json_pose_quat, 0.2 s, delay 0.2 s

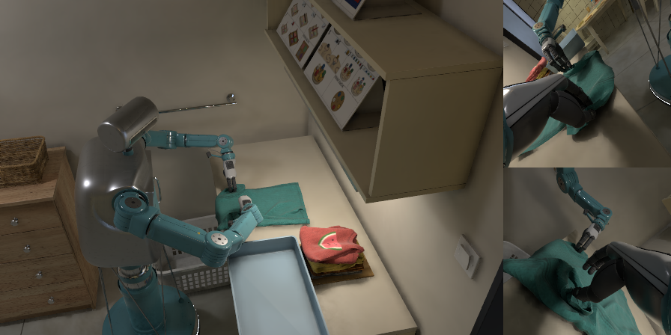R 497 21 48, 3 41 -91, 6 91 41, 42, tips 15 19 124, 21 75 125, 4 75 125. L 475 230 14, 1 -11 -99, -7 99 -11, 1, tips 16 -41 122, 20 -57 124, 4 -57 124. Base. Camera 270 -1426 1378, 15 79 -60, 98 -21 -3
{"right": {"position": [0.497, 0.021, 0.048], "rotation": [0.009, 0.031, 0.978, 0.208], "gripper": 0.042, "thumb": [0.015, 0.019, 0.124], "index": [0.021, 0.075, 0.125], "middle": [0.004, 0.075, 0.125]}, "left": {"position": [0.475, 0.230, 0.014], "rotation": [0.002, -0.037, 0.998, -0.054], "gripper": 0.001, "thumb": [0.016, -0.041, 0.122], "index": [0.020, -0.057, 0.124], "middle": [0.004, -0.057, 0.124]}, "base": [0.000, 0.000, 0.000]}

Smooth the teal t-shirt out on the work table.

{"right": {"position": [0.496, 0.039, 0.050], "rotation": [0.007, 0.031, 0.976, 0.214], "thumb": [0.015, 0.018, 0.124], "index": [0.021, 0.076, 0.125], "middle": [0.004, 0.076, 0.125]}, "left": {"gripper": 0.000, "thumb": [0.017, -0.050, 0.118], "index": [0.020, -0.049, 0.121], "middle": [0.004, -0.054, 0.122]}}
